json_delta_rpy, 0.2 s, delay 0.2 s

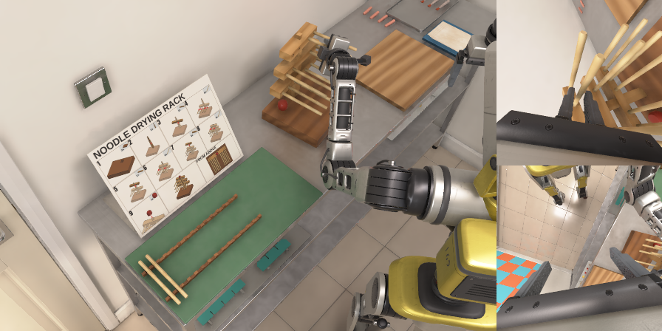R 340 29 445, 0 0 -100, 0 100 0, 110. L 621 386 273, 88 25 -40, -45 20 -87, 19. Base. Camera -570 426 1253, 58 10 -81, 17 -99 0

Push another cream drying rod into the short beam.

{"left": {"position": {"x": -40.9, "y": 19.9, "z": -7.2}, "rotation": {"roll": 1.3, "pitch": 3.0, "yaw": -0.4}}}
